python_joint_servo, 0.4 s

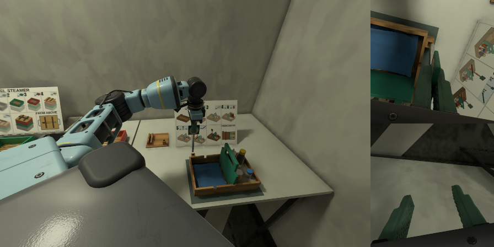R joints 49 108 -38 128 99 -83 51, 271 -475 265, 8 -4 -100, 42 91 -1, 55. L joints 94 54 -78 95 88 -99 -3, 474 331 238, 0 0 -100, 69 73 0, 5. Torso joints 516. Base. Head 40 35. Camera 80 56 608, 63 53 -57, 64 -77 0
right.servo_j([0.860, 1.885, -0.660, 2.237, 1.736, -1.448, 0.896])
right.gripper.move(0.055)
left.servo_j([1.636, 0.947, -1.363, 1.660, 1.541, -1.728, -0.051])
left.gripper.move(0.005)
torso.move(0.516)
base.move(0.000, 0.000, 0.000)
head.move(0.697, 0.611)

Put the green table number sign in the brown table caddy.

left.servo_j([1.628, 0.935, -1.363, 1.666, 1.538, -1.721, -0.034])
left.gripper.move(0.000)
